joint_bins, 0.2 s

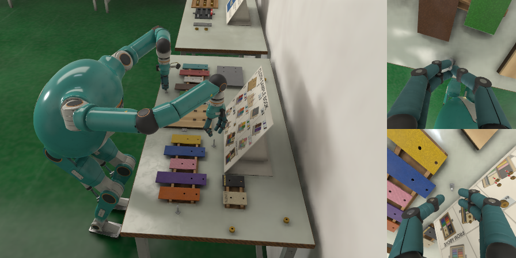R joints 127 44 -70 61 95 -103 -6, 630 -104 937, 0 0 -100, 62 79 0, 25, tips 0 -22 146, 12 21 147, -12 21 147. L joints 71 94 -13 144 -67 101 4, 318 264 887, 0 0 -100, 34 -94 0, 0, tips 0 7 145, 12 -8 146, -12 -4 145. Torso joints 331. Base. Camera 733 -1143 1813, -14 76 -64, 98 19 1

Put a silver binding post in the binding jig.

128 128 128 128 128 128 128 52 128 128 128 128 128 128 128 128 128 129 128 128 128 129 129 128 0 128 128 128 128 128 128 128 128 128 128 128 128 128
